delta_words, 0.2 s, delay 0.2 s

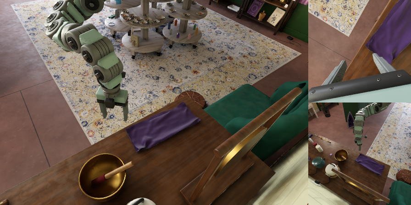R -134 654 515, -1 100 -1, 99 1 -15, 80. Base. Camera 775, 4 74 68, 100 -5 0

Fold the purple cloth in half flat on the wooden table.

R right 9 down 14 tipaway 0 close 40 B500500500
